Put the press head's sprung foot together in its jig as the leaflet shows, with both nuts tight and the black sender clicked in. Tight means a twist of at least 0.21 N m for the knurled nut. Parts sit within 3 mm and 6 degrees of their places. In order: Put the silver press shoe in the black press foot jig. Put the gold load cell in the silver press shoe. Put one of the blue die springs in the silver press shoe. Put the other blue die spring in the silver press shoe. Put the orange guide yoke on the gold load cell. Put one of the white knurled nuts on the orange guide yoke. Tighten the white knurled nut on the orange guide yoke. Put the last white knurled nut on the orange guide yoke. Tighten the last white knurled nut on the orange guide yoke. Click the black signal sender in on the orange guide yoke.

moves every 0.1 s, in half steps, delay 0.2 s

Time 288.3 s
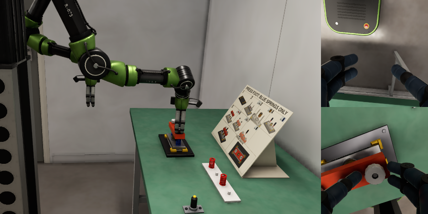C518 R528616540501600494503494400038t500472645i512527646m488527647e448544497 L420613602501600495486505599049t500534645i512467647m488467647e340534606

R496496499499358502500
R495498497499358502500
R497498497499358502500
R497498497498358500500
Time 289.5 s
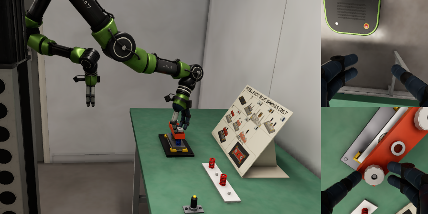C518 R528615540502600506547494588038t500472645i512527646m488527647e463532512 L420613602501600495486505599049t500534645i512467647m488467647e340534606

R501500498497400497500t500504500i500495500m500494500
R501500498497436497500t500506500i500494500m500494500
Rt500506500i500494500m500494500
Rt500505500i500494500m500494500
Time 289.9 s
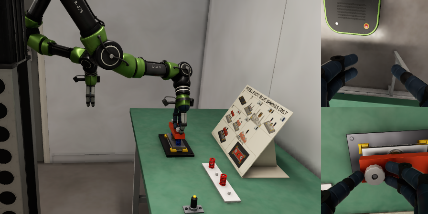C518 R528616539498600505472494596030t500476646i512524647m488522647e453539509 L420613602501600495486505599049t500534645i512467647m488467647e340534606

Rt500501500i500494500m500500499
Rt500506498i500496498m500495498
R498500499500504500500t500516493i500489495m500487495
R498500499502528500500t500520491i500486494m500483494
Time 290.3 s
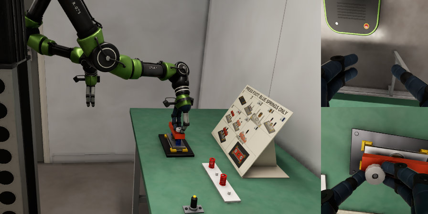C518 R528616539498600504460496591022t500479646i512518648m488519647e451540508 L420613602501600495486505599049t500534645i512467647m488467647e340534605

R498498499502560500500i500486495
R496498501502596500500
R496498501500620500500t500518493m500485495
R496498501500634502500t500520491i500485494m500483493
